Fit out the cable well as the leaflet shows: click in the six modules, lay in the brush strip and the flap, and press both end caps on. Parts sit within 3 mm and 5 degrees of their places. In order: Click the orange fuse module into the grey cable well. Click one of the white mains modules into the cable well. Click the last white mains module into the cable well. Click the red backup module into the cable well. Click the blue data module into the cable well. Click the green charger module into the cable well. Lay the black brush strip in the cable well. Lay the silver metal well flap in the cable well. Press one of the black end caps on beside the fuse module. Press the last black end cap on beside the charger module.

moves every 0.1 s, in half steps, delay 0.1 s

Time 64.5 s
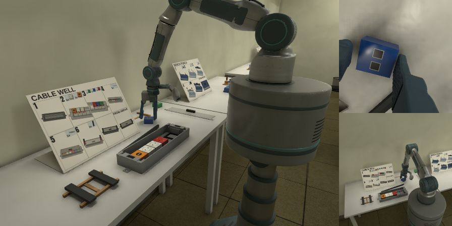C520 R478612535500600500600500500059e515463511

hold
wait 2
R502496500500500502477
hold
hold
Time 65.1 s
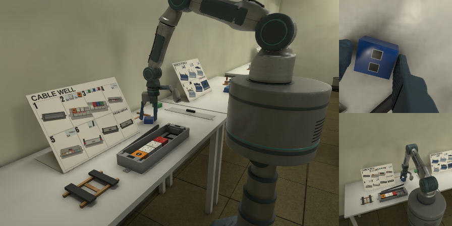C520 R478612535500600500600500500059e515463511

hold
hold
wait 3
R502490500
R502480500
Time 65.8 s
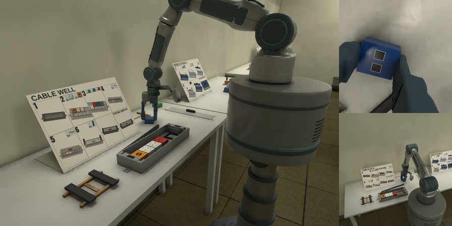C520 R478612535500600500600500500049e516463511

R502464500
R502450498500500498500
R502440494500502498500
R506438486
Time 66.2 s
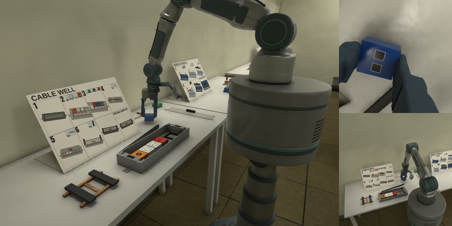C520 R478605535500600500600500500049e518456509

R514448472500508500500
R521462454500512500500
R528480431498518500500
R533492414498522500500
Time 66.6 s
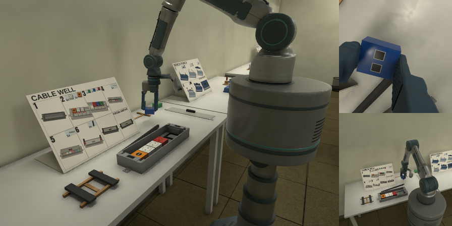C520 R481596528500600501600500493049e520446503

R538498406500524498500
R539500402500524498500
R541498399498524500500
R544496398498524500500
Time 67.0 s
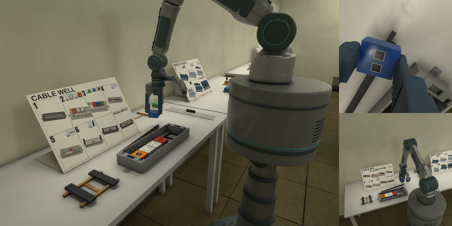C520 R488596509501600501597500476049e518441493

R545496399498524501500
R541496403497526499500
R538496405497524499500
R535496409498522501500
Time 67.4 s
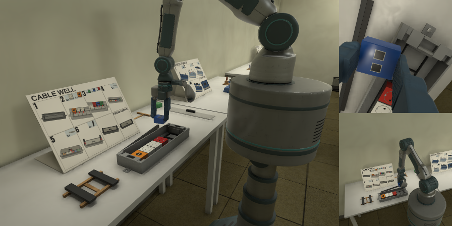C520 R496595489500600500591500459049e516438481

R533506425500520500500
R525518444500516500500
R514528467
R506534482500504500500
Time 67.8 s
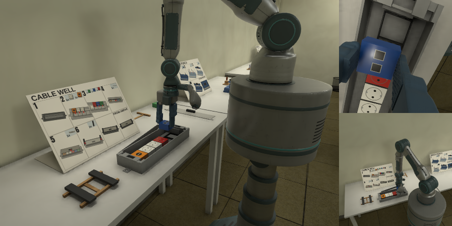C520 R501598475500600500585500448049e513440472

R505532492
R503526498
R503516501
R503510501
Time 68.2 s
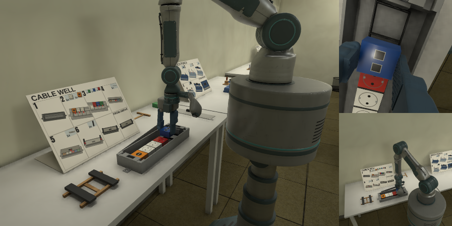C520 R502604473500600500585500447049e509445472

R503504501
hold
hold
hold
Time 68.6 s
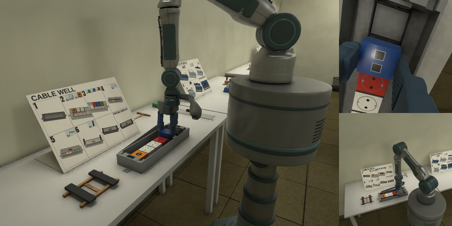C520 R502606473500600500585500447049e509446472

R502498499
R500502496
R500508496
R501510497
R500510500
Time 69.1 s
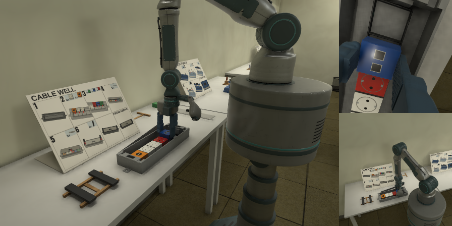C520 R501607473500600500585500447049e508448471

R500508500
R502506499
R502506499
R502508499
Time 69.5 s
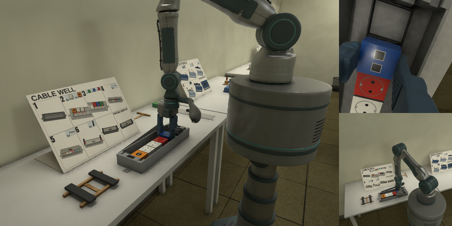C520 R501609473500600500584500447049e507450471

R501510497
R501512497
R501512497
R499514498
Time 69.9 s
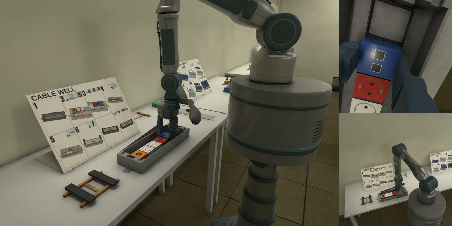C520 R501610473500600501584501446049e506451471

R500514500
R502498499500500500500
hold
hold
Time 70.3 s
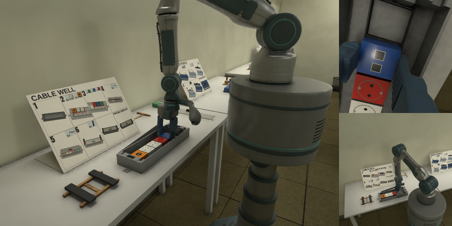C520 R501611473500600501584500446049e506451471

hold
hold
hold
R503498501
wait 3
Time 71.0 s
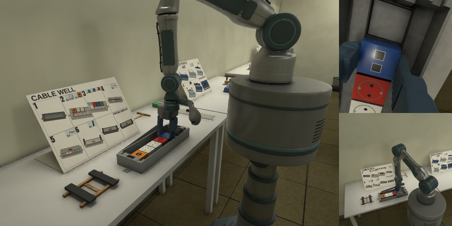C520 R501611473500600501584500446049e506451472

R502498499500500500515
R502498499500500500506
R502498499500498500500
hold
hold
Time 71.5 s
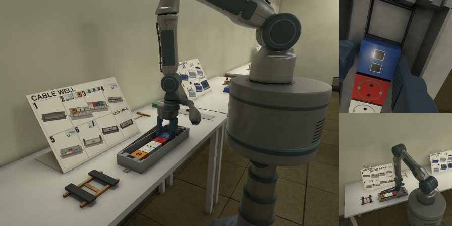C520 R501611473500600501585500447055e506451471

hold
R502490499
R502482499
R502466499
R503452501
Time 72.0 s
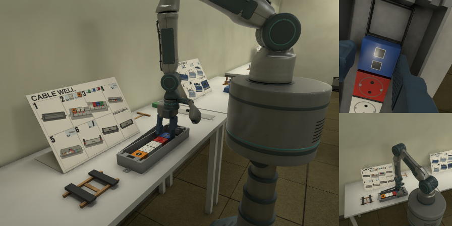C520 R501608472500600500585500447055e508448471

R501442506
R502442515499500498500
R498452539
R494466563500502500500
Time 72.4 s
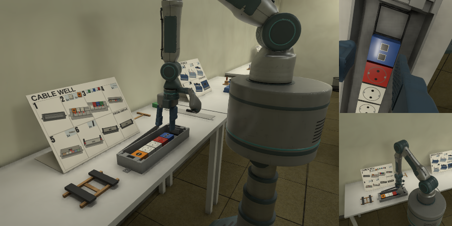C520 R501598474500600500585500447055e513440472

R491484584500504500500
R492494595
R492502601500504500500
R490504605500504500504
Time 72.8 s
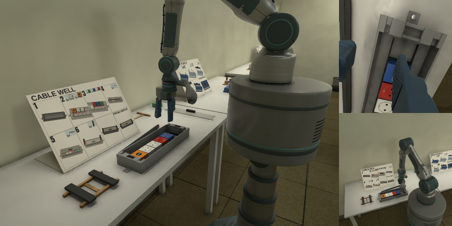C520 R499595494500600499584499445055e519438488

R488504604
R488504606503502501500
R489500607503504501496
R489498610
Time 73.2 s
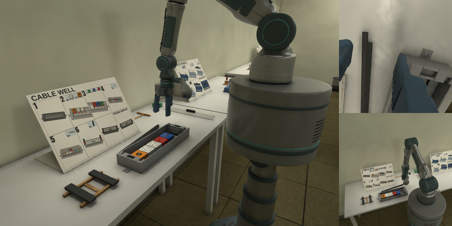C520 R496596516501600499582499443059e522442501

R491496609501504502500
R494500605
R492500602503504500500
R489504600502504499500
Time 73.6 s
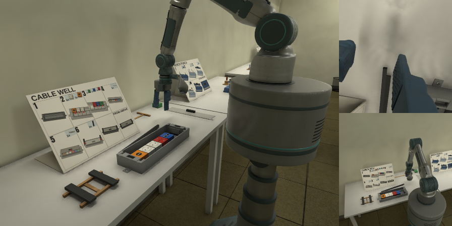C520 R494597538500600499581499441055e527446513

R488504601503504500500
R489502601503504500504
R491500600
R492502597501504502500
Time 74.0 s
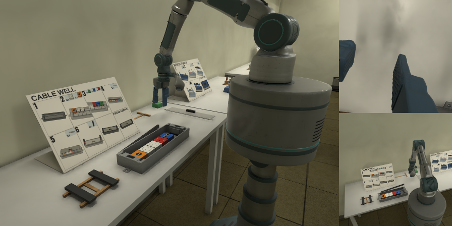C520 R491597559501600499579499439059e529454522

R489502600501504502500
R486498602
R486496604503502500500
R489496601503504500500
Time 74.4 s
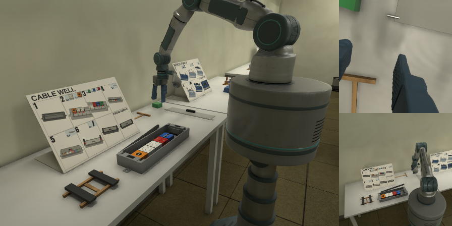C520 R488598580500600499578499438060e532464531

R488502593503504500503
R487510578
R486520558501502502500
R488524542501502502497
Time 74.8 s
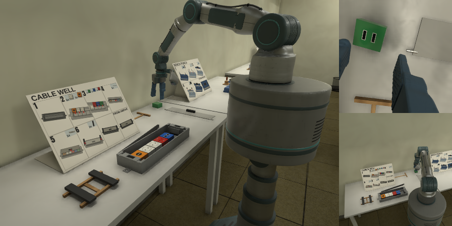C520 R486600597501600499577499436063e533478537

R491528523
R493526511
R495520504
R497510503
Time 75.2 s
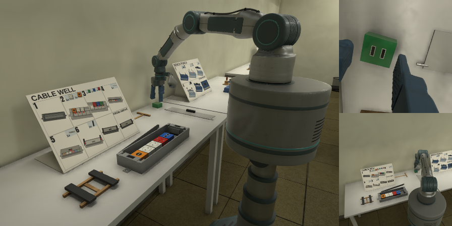C520 R484606600500600499577499436058e533488539

R500504500
hold
hold
R500496497
hold
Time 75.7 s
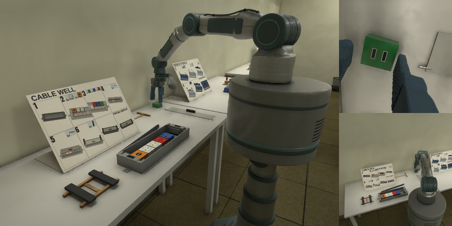C520 R484607601500600499577499436058e533488539

hold
hold
R499496496
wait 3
R504504499
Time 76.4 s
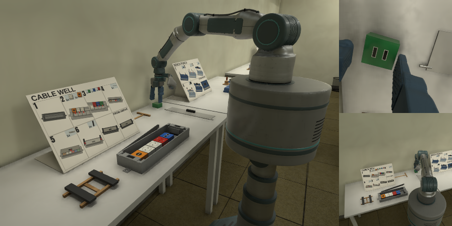C520 R483606600500600499577499436058e533488538

R507512502
R507518502
R504520502
R503518500
